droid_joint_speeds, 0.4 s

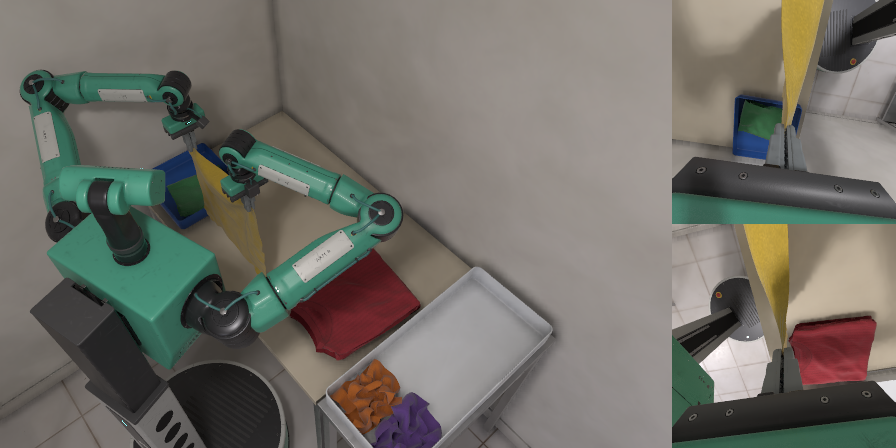R joints 105 27 -75 124 -66 101 29, 376 -55 413, 0 0 -100, 95 -31 0, 2. L joints 120 53 -98 119 -66 95 138, 467 228 410, 0 0 -100, -95 31 0, 2. Torso joints 709. Base. Camera -297 -754 1543, 52 33 -79, 53 -85 0

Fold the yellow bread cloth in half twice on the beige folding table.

[0.00, 0.01, 0.01, 0.01, 0.01, 0.00, 0.00, 0.96, 0.00, 0.02, 0.00, 0.00, 0.00, 0.01, -0.02, 1.00, 0.000, 0.000, 0.000, 0.000]
